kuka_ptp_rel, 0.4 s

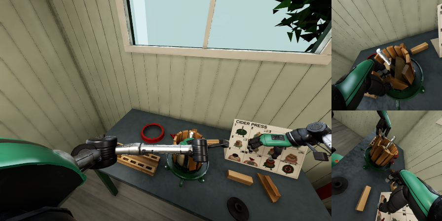R joints 55 32 -40 46 86 -84 -83, 563 -265 271, 0 0 -100, 13 99 0, 65, tips 15 6 124, 21 87 126, 4 87 126, -13 87 122, -27 89 109. L joints 45 27 -72 108 13 -98 102, 441 43 259, 7 -11 -99, -84 -54 0, 9, tips 15 -34 124, 24 -57 124, 5 -57 124, -10 -43 56, -22 -42 51. Torso joints 435. Base. Camera 82 35 770, 75 32 -58, 39 -92 0

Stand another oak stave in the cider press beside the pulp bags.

R: GRIP(64.8)
L: PTP_REL {A1 -0.42, A2 -0.40, A3 -0.31, A4 -1.49, A5 -0.42, A6 1.33, A7 -0.07}
L: GRIP(0.0)
